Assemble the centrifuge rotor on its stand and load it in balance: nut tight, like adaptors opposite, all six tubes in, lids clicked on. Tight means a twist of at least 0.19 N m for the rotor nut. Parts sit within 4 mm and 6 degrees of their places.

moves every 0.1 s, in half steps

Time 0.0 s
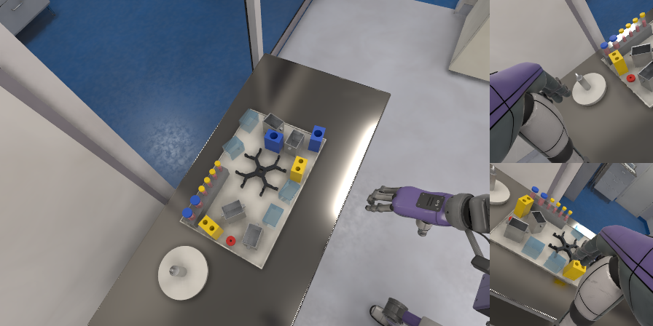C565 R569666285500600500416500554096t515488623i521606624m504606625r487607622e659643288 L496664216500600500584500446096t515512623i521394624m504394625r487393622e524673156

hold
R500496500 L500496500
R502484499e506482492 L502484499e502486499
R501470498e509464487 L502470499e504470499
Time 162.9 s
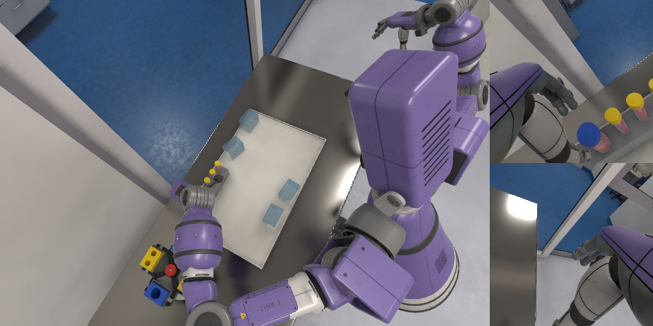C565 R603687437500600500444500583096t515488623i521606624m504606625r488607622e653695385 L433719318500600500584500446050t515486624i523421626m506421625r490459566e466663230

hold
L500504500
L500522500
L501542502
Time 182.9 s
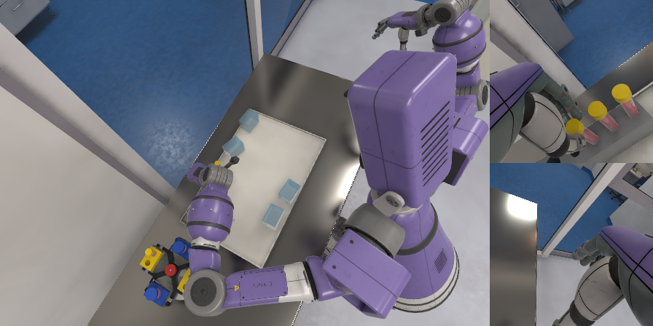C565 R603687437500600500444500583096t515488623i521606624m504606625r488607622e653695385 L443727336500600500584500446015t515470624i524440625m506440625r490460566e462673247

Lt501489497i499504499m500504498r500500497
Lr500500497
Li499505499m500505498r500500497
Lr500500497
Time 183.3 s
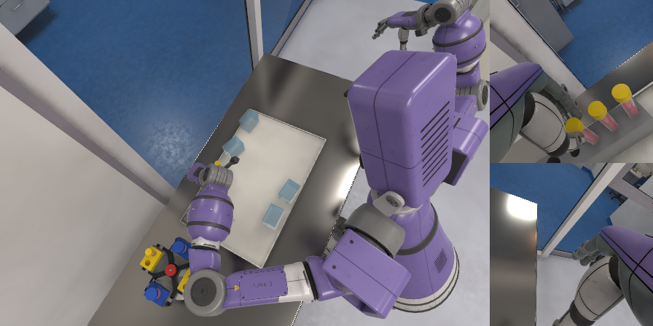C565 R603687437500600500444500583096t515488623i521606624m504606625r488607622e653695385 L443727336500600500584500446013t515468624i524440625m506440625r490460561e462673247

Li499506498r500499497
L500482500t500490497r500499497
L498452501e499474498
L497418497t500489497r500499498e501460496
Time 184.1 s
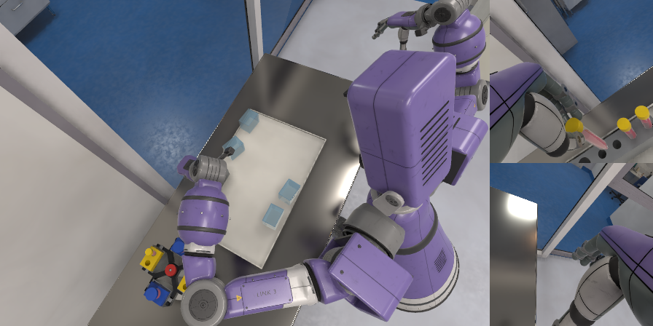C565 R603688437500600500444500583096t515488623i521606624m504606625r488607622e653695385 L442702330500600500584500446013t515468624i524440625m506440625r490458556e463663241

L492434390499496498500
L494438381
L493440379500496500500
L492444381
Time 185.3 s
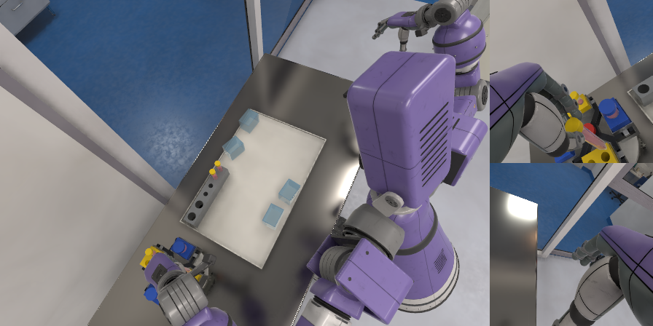C565 R603687437500600500444500583096t515488623i521606624m504606625r488607622e652695385 L437686259500600500588500452013t515468624i524440625m507440625r490457556e496672193

L499516482500498500500
hold
hold
hold
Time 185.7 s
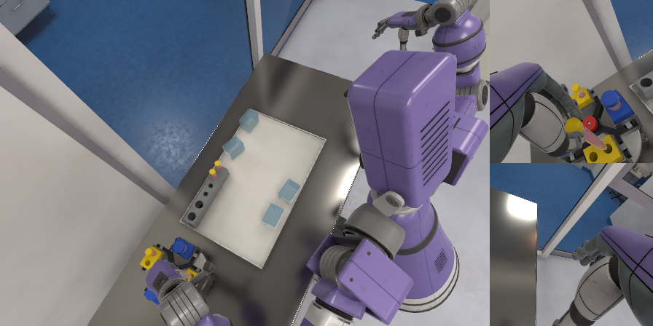C565 R603688437500600500444500583096t515488623i521606624m504606625r488607622e653695385 L437688257500600500588500452013t515468624i524440625m507440625r490457556e499673191

L500506500501500502500
L500512500503500503500
L499522498
L499532498
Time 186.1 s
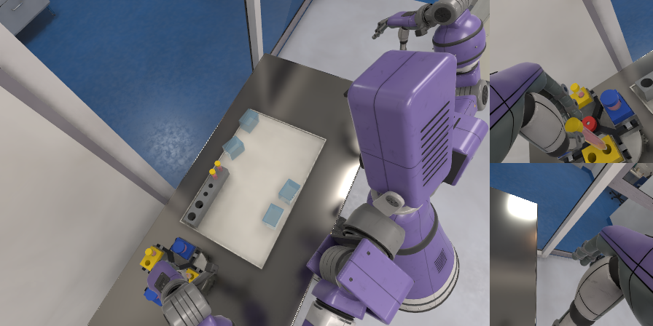C565 R603687437500600500444500583096t515488623i521606624m504606625r488607622e653695385 L437690257499600502588502453013t515468624i524440625m507440625r490457556e500674190

L499546498
L499560498
L500568500
L501566502e516510491
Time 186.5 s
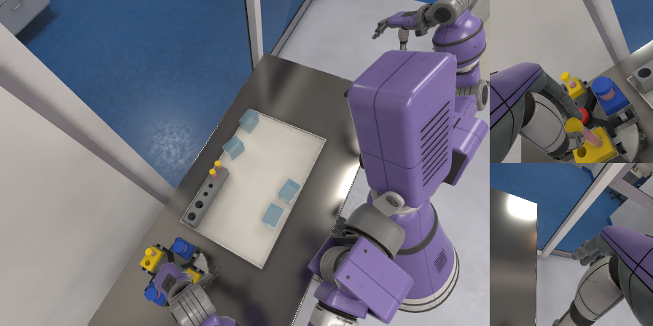C565 R603687437500600500444500583096t515488623i521606624m504606625r488607622e653695385 L437702257499600501588502452013t515468624i524440625m507440625r490457556e505674188

L500550500
L499530498
L500512500
L500504500
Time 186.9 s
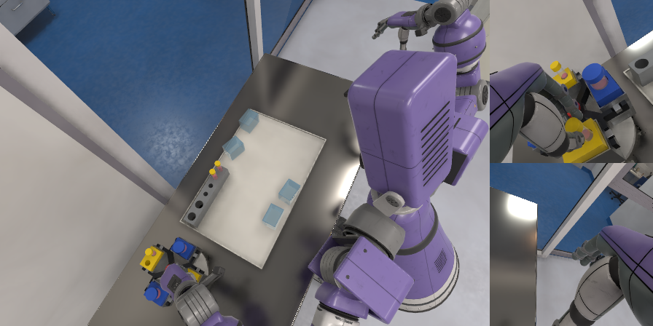C565 R603687437500600500444500583096t515488623i521606624m504606625r488607622e653695385 L437710257499600502588502453013t515468624i524440625m507440625r490457556e506675187

hold
L500500500
Lt501491497i499505498m500505498
Lt500497499i500502499m500502499
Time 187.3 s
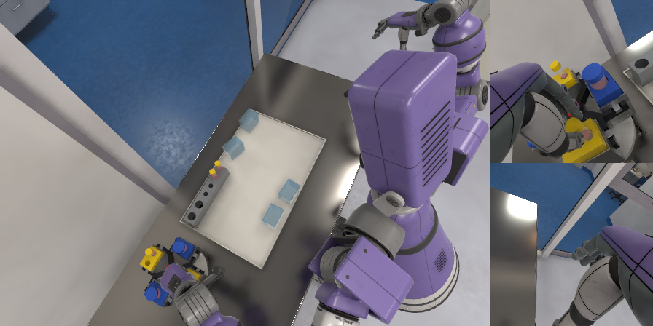C565 R603687437500600500444500583096t515488623i521606624m504606625r488607622e653695385 L437710257499600502588502453013t515468624i524440625m507440625r490457556e506675187

L500498500t500501500i500499500m500499500
Lt500501500i500498500m500498500
L501492502t500501500i500498500m500498500
L500470508t500502500i500498500m500498500
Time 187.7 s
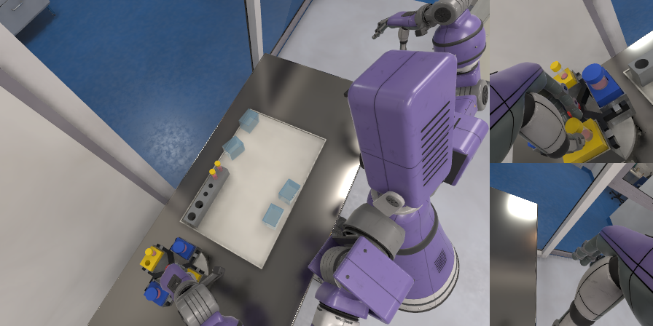C565 R603687437500600500444500583096t515488623i521606624m504606625r488607622e653695385 L437709257499600502588502453017t515470624i524438625m507438625r490457556e506675188

L501452518t500505500i500493500m500494500r500501502
L505458544t500509500i500490500m500490500r500501505
L510476576500502500500t500507500r500501505
L514498609r500501506
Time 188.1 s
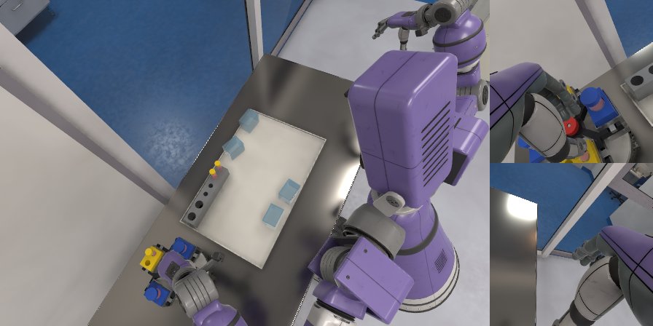C565 R603687437500600500444500583096t515488623i521606624m504606625r488607622e653695385 L438701266498600502588502452034t515478624i524429625m507429625r490458560e498672192

L515514629499504498500i499498500r500501505
L518522637498504499500r500501504
L517522635500504500500
L514520631500504500500e418478597
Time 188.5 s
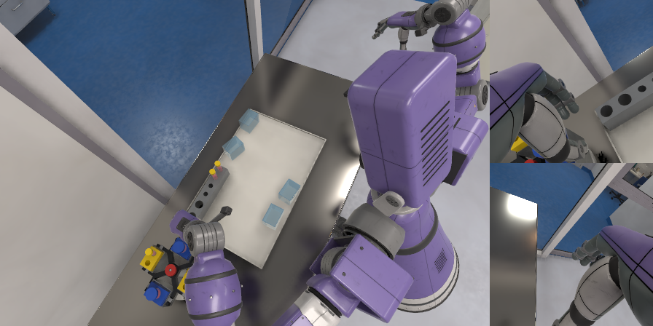C565 R603687437500600500444500583096t515488623i521606624m504606625r488607622e653695385 L441705294499600501586501450037t514479624i523427625m507427625r490460565e479667208

L513520630500504500500e426478610
L512520630500504500500e437478617
L513522630500504500500
L516520631500504500500
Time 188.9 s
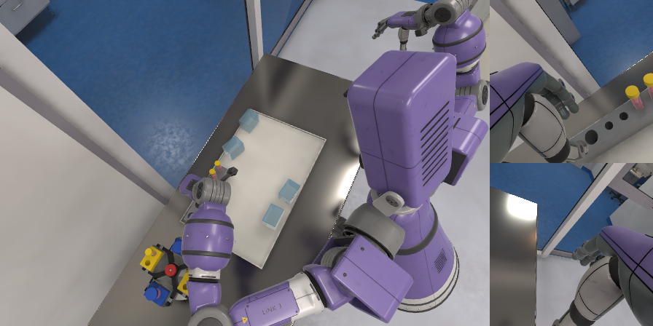C565 R603687437500600501444500583096t515488623i521606624m504606625r488607622e653695385 L444709322500600500585500447037t514479624i523427625m507427625r490460566e465663233

L519526626
L514532596502502499500
L507536558
L502524527
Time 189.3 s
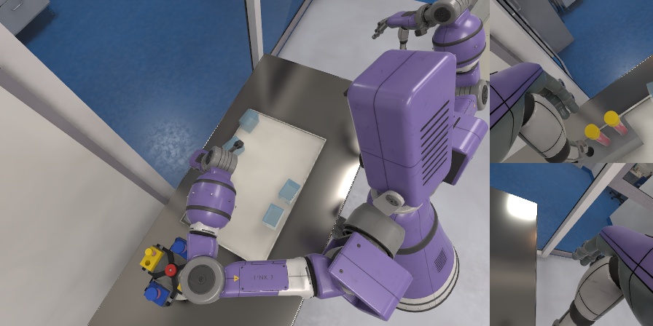C565 R603688437500600500444500583096t515488623i521606624m504606625r488607622e653695385 L447716343501600499584499446037t515479624i523427625m507427625r490460566e461665254

hold
hold
hold
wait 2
L499500498
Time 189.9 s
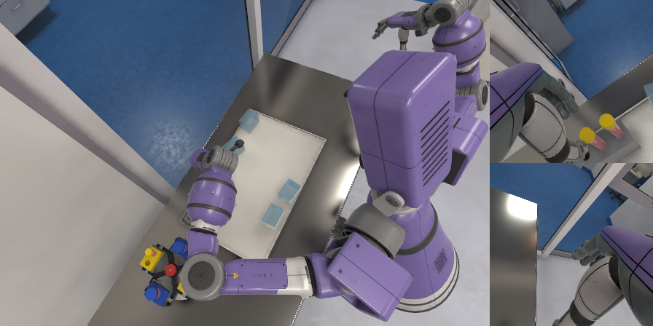C565 R603687437500600500444500583096t515488623i521606624m504606625r488607622e653695385 L447717344500600500584500446037t515479624i523427625m507427625r490460566e461665255

hold
L498500499
hold
hold
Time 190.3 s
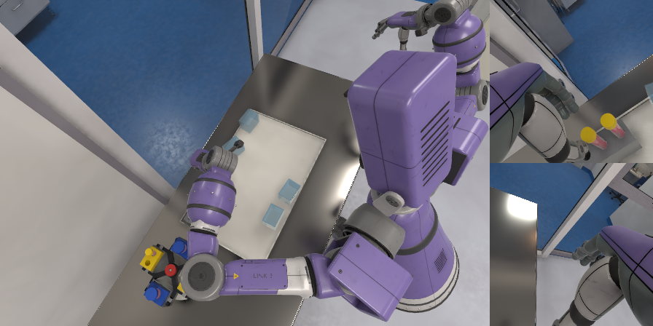C565 R603687437500600500444500583096t515488623i521606624m504606625r488607622e653695385 L447717344500600500584500446037t515479624i523427625m507427625r490460566e461665255

L500524500e500504500
L498546501e499514504
L498550501e499520502
L500544500e499518504
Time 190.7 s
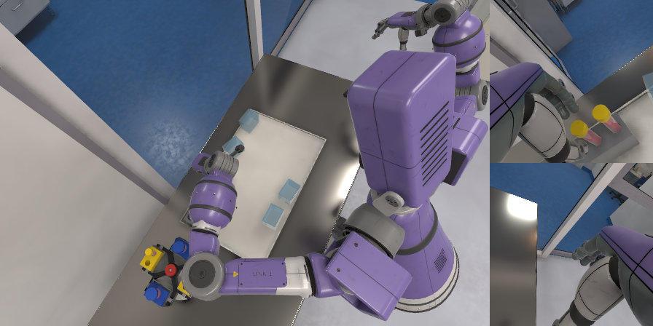C565 R603688437500600500444500583096t515488623i521606624m504606625r488607622e653695385 L447726344501600500584500446037t515479624i523427625m507427625r490460566e461668255

L500524500
L500508500
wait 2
Lt500496500i500504500m500505500
hold
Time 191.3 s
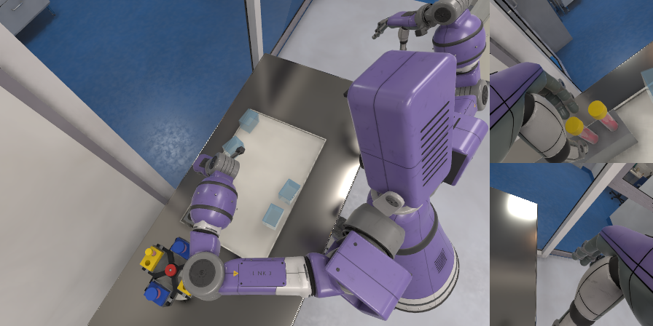C565 R603687437500600500444500583096t515488623i521606624m504606625r488607622e653695385 L447727344500600500584500446035t515478624i523428625m507428625r490460566e461669255

Li500504500m500505500
Lt500497500i500504500m500505500
Li500504500m500505500
Lt500497500i500504500m500505500
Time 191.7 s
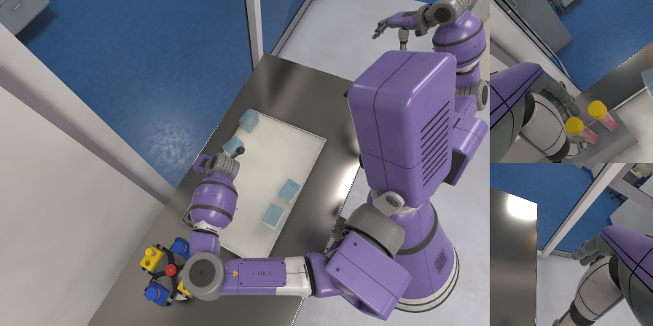C565 R603687437500600500444500583096t515488623i521606624m504606625r488607622e653695385 L447727344500600500584500446024t515474624i523434625m507435625r490460566e461669255

Lt500497500i500504500m500505500
Lt500497500i500504500m500505500
Lt500497500i500504500m500505500
Lt500496500i500504500m500505500
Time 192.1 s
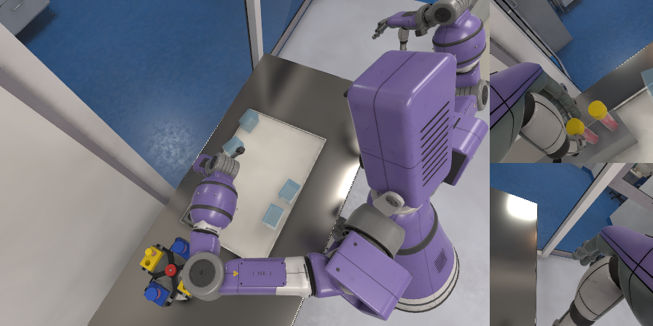C565 R603687437500600500444500583096t515488623i521606624m504606625r488607622e653695385 L447727344500600500584500446017t515472624i523438625m507440625r490460566e461669255

Lt500501500i500504500m499500500
Lt500499500i500501500m500501499
Lt501493498i500501499m500504498
Lt501488497i499503499m500506498r500500497
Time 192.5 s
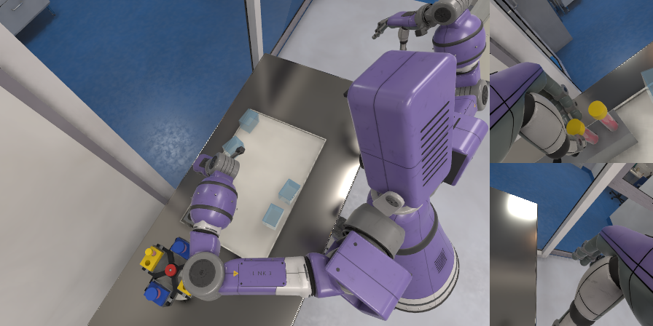C565 R603687437500600500444500583096t515488623i521606624m504606625r488607622e653695385 L447727344500600500584500446015t515472624i524440625m507442625r490460566e461669255

hold
L500484500i499505499r500500497
L500456500r500500497
L498424499
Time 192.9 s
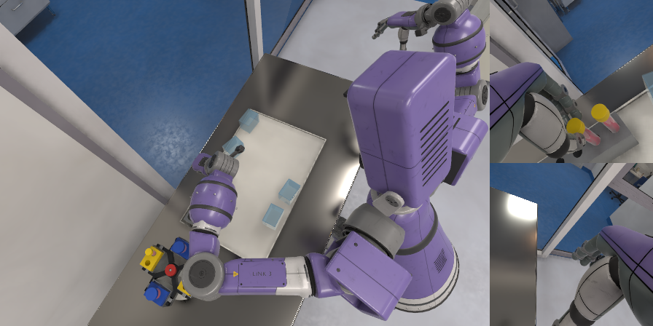C565 R603687437500600500444500583096t515488623i521606624m504606625r488607622e653695385 L447724344500600500584500446013t515470624i523440626m507443625r490460562e461667255

L497396497r500500497
L488394481e506454484
L475410457r500499497e508462458
L461432430e512478434
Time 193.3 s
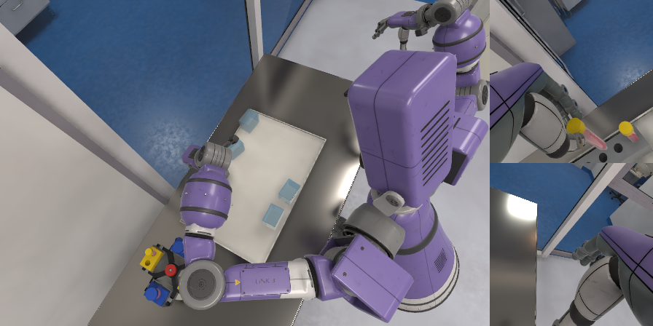C565 R603688437500600500444500583096t515488623i521606624m504606625r488607622e653695385 L444703340500600500584500446013t515470624i523440626m507443625r490459558e462659250

L449444411500498500500e516490420
L441450401r500499499e520498419
L438452397500496500500t501489498i499505498m499506498e523504422
L438456395t501488497i499506498m499506497r500499499e525502428
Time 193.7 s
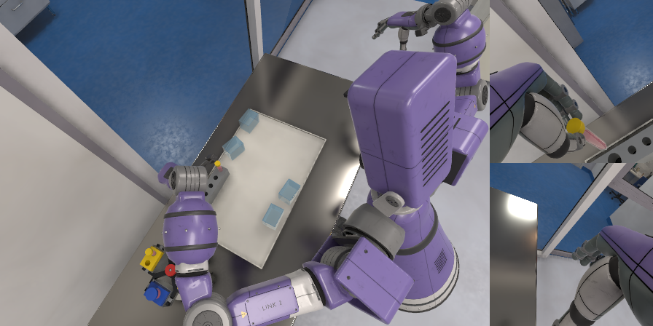C565 R603687437500600500444500583096t515488623i521606624m504606625r488607622e653695385 L434693322500600501585500447013t515470624i523440626m507443625r490458557e466658233

L436458398498496501500t501486496i499507497m499507496r500499499
L436458398498496501500m500506497
L439456401500496500500
L439454401500496500500
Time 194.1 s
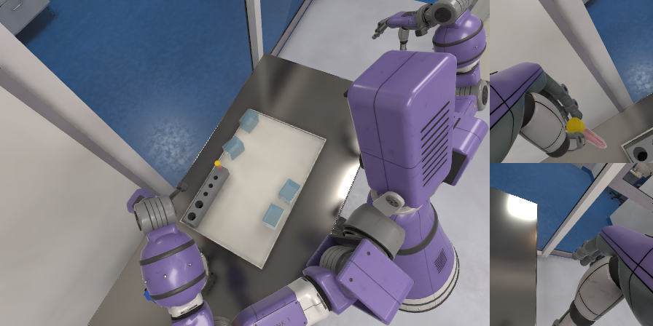C565 R603687437500600500444500583096t515488623i521606624m504606625r488607622e653695385 L418682297500600501586500450012t515469624i524440625m506444625r490457556e471659221

L441456399498496501500
L441466399498496501500
L444478402
L452504416500498500500
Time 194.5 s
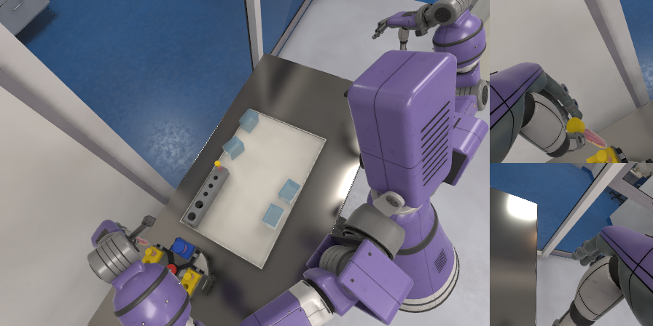C565 R603687437500600500444500583096t515488623i521606624m504606625r488607622e653695385 L406675276500600500588500452012t515469624i524440625m506444625r490457556e474660216

L466536441
L480556466
L490562482t500489497i499506498m500505498
L498548492t500492498i499505499m500504499
